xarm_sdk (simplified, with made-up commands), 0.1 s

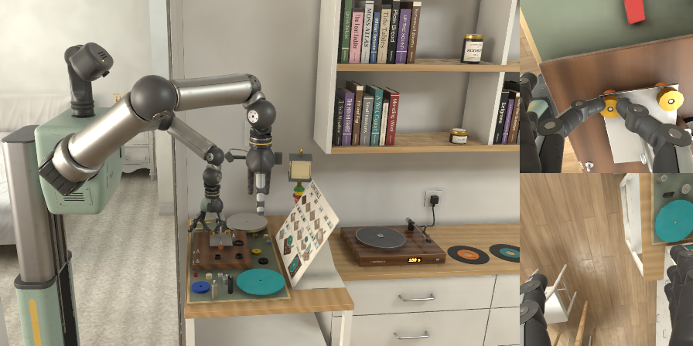R 571 -198 453, 0 0 -100, 0 100 0, 126, tips 0 -75 145, 23 74 147, 0 74 147, -23 74 147. L 402 418 75, -3 2 -100, 98 -18 -3, 10, tips 0 19 145, 23 -78 145, 0 -8 145, -23 -84 143. Base. Camera 519 -1475 954, 4 95 -32, 100 -3 2
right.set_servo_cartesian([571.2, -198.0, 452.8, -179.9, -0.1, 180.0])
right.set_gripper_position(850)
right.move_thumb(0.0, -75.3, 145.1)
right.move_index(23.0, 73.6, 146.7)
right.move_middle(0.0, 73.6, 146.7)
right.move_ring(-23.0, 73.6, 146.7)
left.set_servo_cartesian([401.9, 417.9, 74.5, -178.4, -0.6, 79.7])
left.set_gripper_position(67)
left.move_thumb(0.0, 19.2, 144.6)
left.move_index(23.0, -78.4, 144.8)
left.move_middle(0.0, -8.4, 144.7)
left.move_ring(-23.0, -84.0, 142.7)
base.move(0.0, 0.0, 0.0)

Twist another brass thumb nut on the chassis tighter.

right.set_servo_cartesian([570.8, -198.2, 452.9, -179.9, -0.1, 180.0])
left.set_servo_cartesian([394.9, 412.3, 72.3, -177.3, 0.0, 79.7])
left.set_gripper_position(0)
left.move_thumb(0.0, 6.2, 140.6)
left.move_index(23.0, -78.0, 145.1)
left.move_middle(0.0, 3.5, 139.2)
left.move_ring(-23.0, -82.6, 143.4)
base.move(-0.1, 0.1, 0.0)
